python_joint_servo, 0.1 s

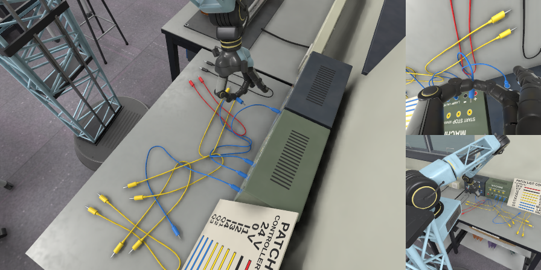R joints 29 76 44 103 -111 50 32, 761 8 120, 30 -20 -93, 60 80 2, 0, tips 0 -11 159, 30 94 176, 0 7 161, -30 103 173. Torso joints 860. Camera 811 -469 712, -15 44 -89, 93 37 3
arm.servo_j([0.500, 1.328, 0.776, 1.796, -1.937, 0.875, 0.556])
arm.gripper.move(0.000)
arm.move_thumb(0.000, -0.011, 0.159)
arm.move_index(0.030, 0.094, 0.176)
arm.move_middle(0.000, 0.007, 0.161)
arm.move_ring(-0.030, 0.103, 0.173)
torso.move(0.860)

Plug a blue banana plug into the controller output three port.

arm.servo_j([0.489, 1.345, 0.739, 1.749, -2.005, 0.763, 0.357])
arm.gripper.move(0.001)
arm.move_thumb(0.000, 0.004, 0.148)
arm.move_middle(0.000, -0.017, 0.144)
arm.move_ring(-0.030, 0.109, 0.169)
